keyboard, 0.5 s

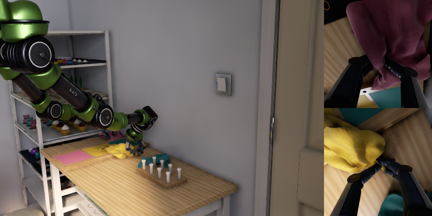R -161 583 1594, -7 94 34, 96 -3 29, 0, tips 0 -1 144, 12 10 148, -12 20 144. L -344 585 1905, 0 100 0, 97 0 25, 0, tips 0 13 143, 12 2 144, -12 2 145. Base. Camera 1383, -1 21 98, 100 3 0

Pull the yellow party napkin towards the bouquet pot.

R> d3 s4
